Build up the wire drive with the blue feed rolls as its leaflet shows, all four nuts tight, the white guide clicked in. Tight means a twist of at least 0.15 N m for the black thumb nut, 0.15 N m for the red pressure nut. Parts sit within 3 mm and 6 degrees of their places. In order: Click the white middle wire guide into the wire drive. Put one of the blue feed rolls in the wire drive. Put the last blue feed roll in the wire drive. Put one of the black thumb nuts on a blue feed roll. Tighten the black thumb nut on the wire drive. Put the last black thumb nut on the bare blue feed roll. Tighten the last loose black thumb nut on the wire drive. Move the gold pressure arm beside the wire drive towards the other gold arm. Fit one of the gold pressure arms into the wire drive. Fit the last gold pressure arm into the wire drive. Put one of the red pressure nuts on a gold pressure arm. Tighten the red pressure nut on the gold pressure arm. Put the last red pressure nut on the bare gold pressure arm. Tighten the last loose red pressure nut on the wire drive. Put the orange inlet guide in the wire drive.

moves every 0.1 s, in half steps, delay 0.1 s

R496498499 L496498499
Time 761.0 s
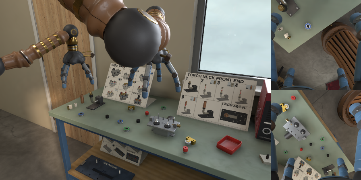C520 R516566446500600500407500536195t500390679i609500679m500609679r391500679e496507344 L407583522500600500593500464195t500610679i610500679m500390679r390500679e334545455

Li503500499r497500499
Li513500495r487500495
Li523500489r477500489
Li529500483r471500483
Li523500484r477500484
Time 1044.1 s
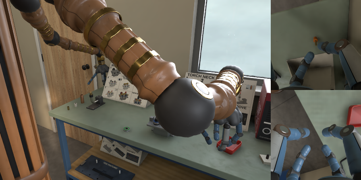C520 R583617413499600501598501481050t500465679i535500679m500535679r465500679e520537330 L426632651508600500495501600020t500520679i645500658m500481678r354500658e352525580

R525502456e502490492
R513500478
hold
hold
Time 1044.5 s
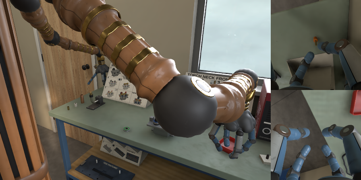C520 R590618403500600501598501481050t500465679i535500679m500535679r465500679e519534327 L426632651508600500495501600020t500520679i645500658m500481678r354500658e352525580

hold
hold
hold
R496500499 L496498499
hold
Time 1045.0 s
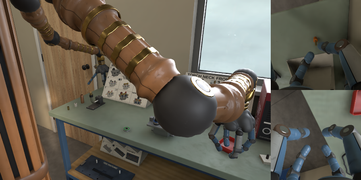C520 R590618403500600501598500481050t500465679i535500679m500535679r465500679e519534327 L426632651508600500495501600020t500520679i645500658m500481678r354500658e352525580

hold
hold
L500508500
L502520502
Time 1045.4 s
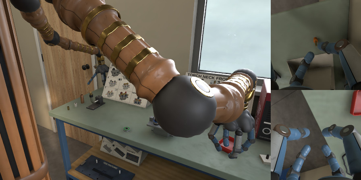C520 R589618404500600501598500481050t500465679i535500679m500535679r465500679e519535327 L425632651508600500495501600020t500520679i645500658m500481678r354500657e352525580

L502526500
L500524498
L500522498
L498518498
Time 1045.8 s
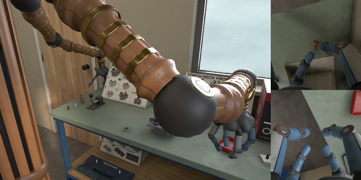C520 R589618404500600501598500481050t500465679i535500679m500535679r465500679e519535327 L426638651508600499495501600020t500520679i645500658m500481678r354500657e355527579

L496510497
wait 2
Lt500498500m500502500
Lt500496500m500504500
Lt500496500
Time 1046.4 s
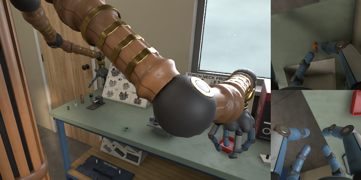C520 R589618404500600501598500481050t500465679i535500679m500535679r465500679e519535327 L426640651508600500495501600019t500520679i645500658m500481679r354500657e356529578

Lt500496500m500505500
Lt500496500m500505500
Lt500496500m500505500
Lt500496500m500505500
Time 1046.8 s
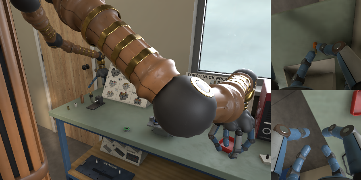C520 R589618404500600501598500481050t500465679i535500679m500535679r465500679e519535327 L426640651508600500495501600009t500514679i645500658m500486679r354500657e356529578

Lt500496500m500505500
Lt500499500m500502499
Lt500499498i497500502m500503497r503500503
Li496500504m500503497r505500505
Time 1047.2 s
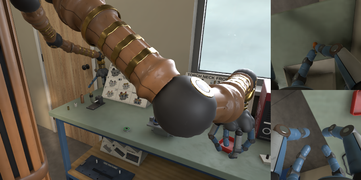C520 R589618404500600501598500481050t500465679i535500679m500535679r465500679e519535327 L426640651508600500495501600003t500512680i645500658m500489680r354500657e356529578

Lt500496498i494500505m500504498r507500506
Li495500504r503500502
L498494498
L496480497i497500502m500505498r497500497
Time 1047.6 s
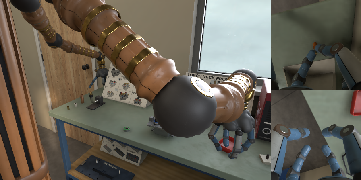C520 R589618404500600501598500481050t500465679i535500679m500535679r465500679e519535327 L426640651508600500495501600003t500511679i640500663m500489679r362500665e356529578

L486466497e476482505
L456464487502494500500e443482498
L425468476500488500500
L406470470498486498500
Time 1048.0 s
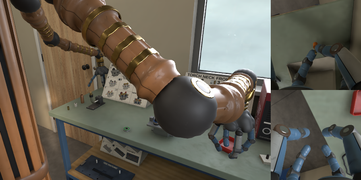C520 R590618404500600501598500481050t500465679i535500679m500535679r465500679e519535326 L422635650508600501493500600002t500511679i637500665m500489679r365500667e348526578

L403472466498486498500
L409472455498486500500e410492463
L422472443498490502500e412488459
L433470431498494502500e416490454
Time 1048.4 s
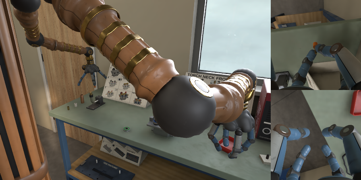C520 R589618404500600501598500481050t500465679i535500679m500535679r465500679e519535327 L404629644509600502484499599002t500511679i637500665m500489679r365500667e325525570

L441468418e418490450
L453466411498500500500e425488448
L466468407498502500500e436490452
L494474411498512500500e459490469
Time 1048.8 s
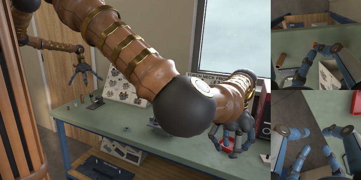C520 R589618404500600501598500481050t500465679i535500679m500535679r465500679e519535327 L389621625509600503480499598002t500511679i637500665m500489679r365500667e306522558

L523482419498522502500
L553488431498530502500
L575494442496534501500
L582494448498536500500
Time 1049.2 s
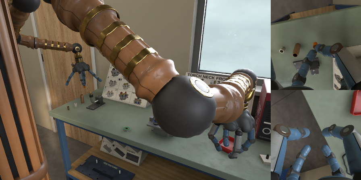C520 R589618403500600501598500481050t500465679i535500679m500535679r465500679e519535327 L393617608509600502494499600002t500511679i637500665m500489679r365500667e301521554

L584494448498538500500
L584492448498536500500
L584492448500536500500
L585496446500536498500
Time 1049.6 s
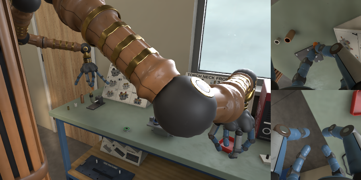C520 R590618404500600501598500481050t500465679i535500679m500535679r465500679e519535327 L412616596508600498522500598002t500511679i637500665m500489679r365500667e311521563

L585500446498534498500
L586502442498528500500
L586504440500518500500
L586508438500508498500
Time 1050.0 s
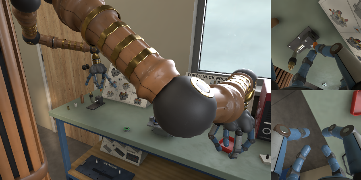C520 R589618404500600501598500481050t500465679i535500679m500535679r465500679e519535327 L431616584507600496546501589002t500511679i637500665m500489679r365500667e325522571

L584510440
L582514439
R498498500 L582516441
L580518441
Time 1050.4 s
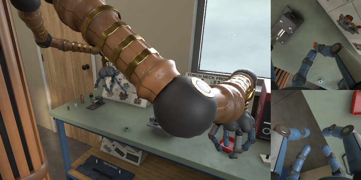C520 R590618403500600501598500481050t500465679i535500679m500535679r465500679e519535327 L451619571507600496549500587002t500511679i637500665m500489679r365500667e343529575

L580518441
L577528443
L573540446
L562554456
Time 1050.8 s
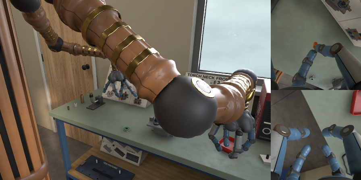C520 R590618404500600501598500481050t500465679i535500679m500535679r465500679e519535327 L467623560507600495549501587002t500511679i637500665m500489679r365500667e362536575

L548562467
L531554480
L515538489
L502522498
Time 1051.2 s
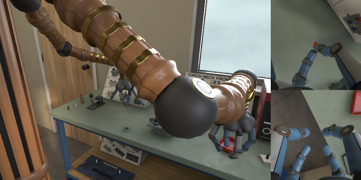C520 R590618403500600501598500481050t500465679i535500679m500535679r465500679e519535327 L481636551507600495549501587002t500511679i637500665m500489679r365500667e375543570

L500510502
L498504502
Lt500498499
hold
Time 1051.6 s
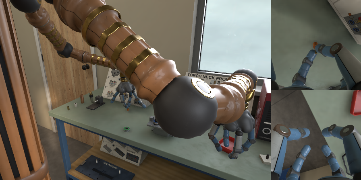C520 R590618403500600501598500481050t500465679i535500679m500535679r465500679e519535327 L482640550507600496549500587002t500511679i637500665m500489679r365500667e376544569

hold
hold
hold
L496500501
hold
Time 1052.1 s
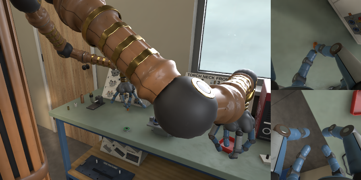C520 R590618403500600501598500481050t500465679i535500679m500535679r465500679e519535327 L482640550508600496549500587002t500511679i637500665m500489679r365500667e376544569

hold
hold
Lt500499500m500502499r497500498
Lt500499500m500501500r499500500
Lt500501500m500499500
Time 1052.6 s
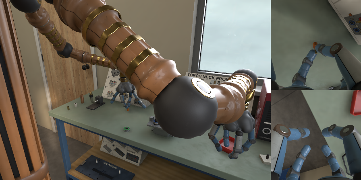C520 R590618403500600501598500481050t500465679i535500679m500535679r465500679e519535327 L482640551508600496549500587003t500512679i637500665m500489679r365500667e376544569

Lt500502500m500498500
Lt500503499m500497499
Lt500503500m500497500
Lt500502500i503500498m500496500r497500498
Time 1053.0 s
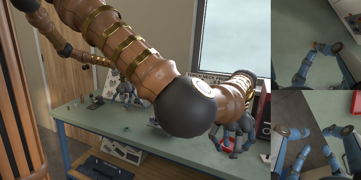C520 R590618403500600501598500481050t500465679i535500679m500535679r465500679e519535327 L482640551508600496549500587007t500514679i637500665m500487679r365500666e376544569

Li506500495r493500495
Li507500494r492500494
Li506500495r494500495
L493500503502500502500r496500496
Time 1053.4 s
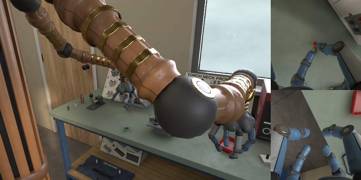C520 R590618403500600501598500481050t500465679i535500679m500535679r465500679e519535327 L482640551508600496549500587012t500515679i643500660m500484679r358500661e376544569

L487500505503500507500r497500497
L484502507504500509500
L484502509506500509500m500501500
L486500507505500507500
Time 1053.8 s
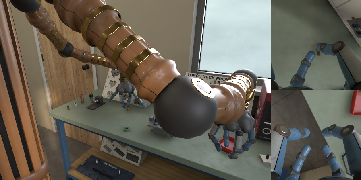C520 R590618403500600501598500481050t500465679i535500679m500535679r465500679e519535327 L480640551503600498549500587012t500515679i645500658m500484679r355500658e377543570

L491498504i501500500
hold
hold
Lt500494500m500506500
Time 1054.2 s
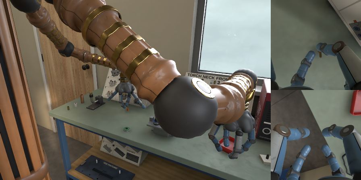C520 R590618403500600501598500481050t500465679i535500679m500535679r465500679e519535327 L478640553500600500549500587011t500515679i646500657m500485679r354500658e378543570

hold
Lt500494499m500506499
Lt500496499m500505499
L500500498t500498499i499500500m500504498r503500502
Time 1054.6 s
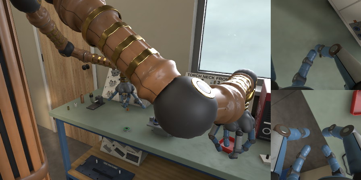C520 R590618403500600501598500481050t500465679i535500679m500535679r465500679e519535327 L478640553500600500549500587000t500509679i645500658m500490679r354500658e378543570

L509502494t500498499i498500502r505500505
L514500491t500498499i498500502m500504498r506500505
L514498491i499500500r506500505
L514498491r502500501
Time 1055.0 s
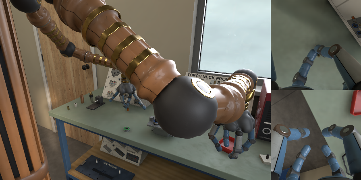C520 R590618403500600501598500481050t500465679i535500679m500535679r465500679e519535327 L481641551500600500549500587000t500508678i642500662m500492678r360500663e380543570

L515498489i499500500
L515500489i497500503r494500495
L516500491
L512500492t500500499i497500502m500500499r497500498
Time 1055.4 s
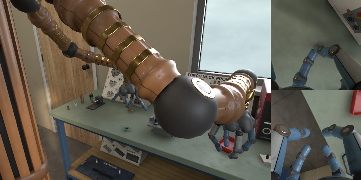C520 R590618403500600501598500481050t500465679i535500679m500535679r465500679e519535327 L484641549500600500549500587000t500508678i640500662m500494678r365500667e384544569

L501500496500500500500t500506500i502500498m500494500r497500497
L496498501t500513502i507500494m500487501r495500496
L493498503t500513501i509500493m500486502r495500496
Lr494500495
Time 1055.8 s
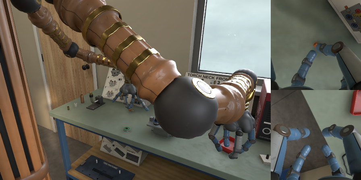C520 R590618403500600501598500481050t500465679i535500679m500535679r465500679e519535327 L486641548500600500549500587005t500514679i641500662m500489677r364500666e386544569

Lr495500496
Lr495500496
hold
Lr495500496
